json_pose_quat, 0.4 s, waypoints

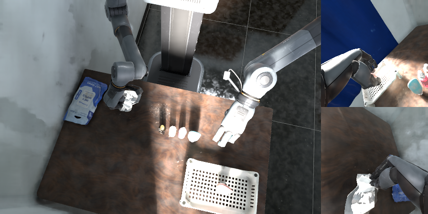R 446 -170 30, -19 10 -98, 80 -56 -21, 0, tips 14 39 124, 24 50 125, 6 49 126, -13 48 121. L 542 243 251, 26 -6 -96, -93 25 -26, 30, tips 17 -23 123, 26 -70 124, 6 -70 125, -13 -40 66. Camera 762 92 1019, -33 -8 -94, -23 97 0
{"right": {"position": [0.446, -0.170, 0.030], "rotation": [0.087, -0.882, -0.458, 0.064], "gripper": 0.000, "thumb": [0.014, 0.039, 0.124], "index": [0.024, 0.050, 0.125], "middle": [0.006, 0.049, 0.126], "ring": [-0.013, 0.048, 0.121]}, "left": {"position": [0.542, 0.243, 0.251], "rotation": [0.083, -0.605, 0.785, -0.104], "gripper": 0.030, "thumb": [0.017, -0.023, 0.123], "index": [0.026, -0.070, 0.124], "middle": [0.006, -0.070, 0.125], "ring": [-0.013, -0.040, 0.066]}}

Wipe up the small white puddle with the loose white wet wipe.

{"right": {"position": [0.471, -0.187, 0.020], "rotation": [0.087, -0.882, -0.458, 0.063], "thumb": [0.017, 0.047, 0.122], "index": [0.024, 0.046, 0.123], "middle": [0.006, 0.045, 0.124]}, "left": {"gripper": 0.031, "thumb": [0.016, -0.024, 0.123], "middle": [0.006, -0.070, 0.124]}}
